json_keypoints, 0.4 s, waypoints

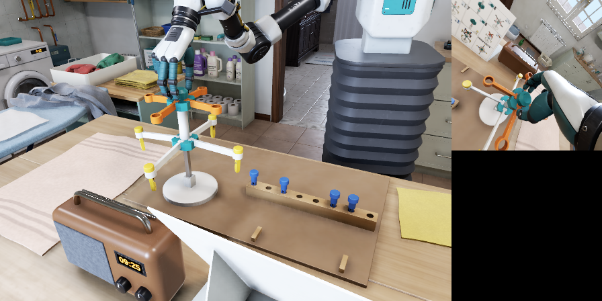R 524 -530 296, -2 -1 -100, 97 -24 -1, 49, tips 15 15 125, 24 79 125, 6 79 126, -10 40 66, -21 39 60. Base. Camera 1229 -238 553, -84 -23 -49, -24 97 -4
{"arm": {"points": [525.5, -528.5, 416.2, 489.9, -521.5, 296.6, 557.1, -538.0, 295.7], "thumb": [14.9, 14.8, 124.6], "index": [24.0, 78.9, 125.4], "middle": [5.8, 79.1, 125.7], "ring": [-9.9, 40.2, 65.7], "little": [-21.5, 39.3, 59.6]}, "base": [0.0, 0.0, 0.000]}

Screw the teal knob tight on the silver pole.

{"arm": {"points": [526.8, -529.9, 416.2, 495.2, -547.1, 296.6, 556.0, -513.7, 295.8], "thumb": [15.4, 14.4, 124.8], "index": [24.2, 78.7, 125.3], "ring": [-9.9, 40.3, 65.2], "little": [-21.3, 39.3, 59.6]}}
